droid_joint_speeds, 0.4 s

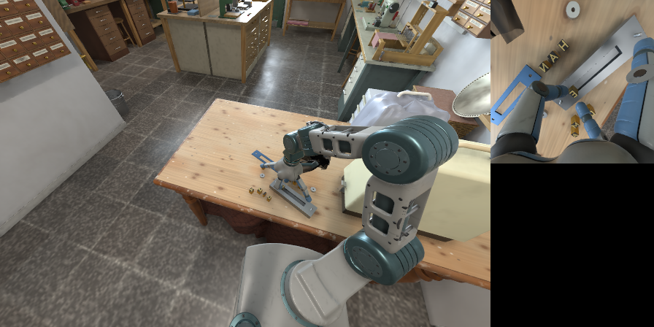R joints 53 -90 20 116 0 44 -109, 438 75 66, 0 0 -100, -82 57 0, 26, tips 0 -23 158, 124 0 138, 0 22 157, -124 0 139. Torso joints 541. Camera 14 175 726, 60 10 -79, 17 -99 0

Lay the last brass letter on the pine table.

[0.00, 0.00, 0.10, 0.05, 0.00, -0.15, -0.01, 0.90, 0.000, 0.015, 0.000, 0.000, 0.000, 0.000, 0.000, -0.013, 0.000, 0.000, 0.000, 0.000, 0.000]
